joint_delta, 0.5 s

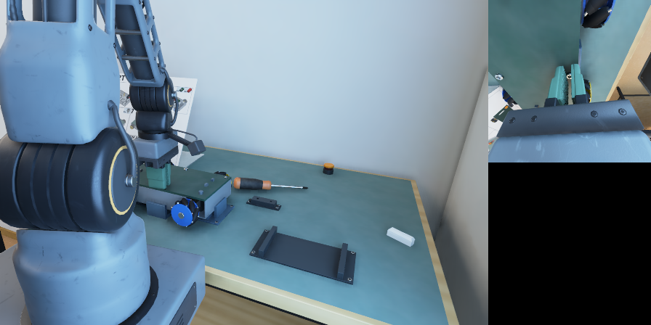R joints -14 8 138 0 34 103, 354 72 82, 2 1 -100, -100 -2 -2, 9. Torso joints 516. Base. Camera -190 -256 362, 91 23 -35, 26 -97 3

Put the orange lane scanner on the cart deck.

R500500500500500500515 B500500500
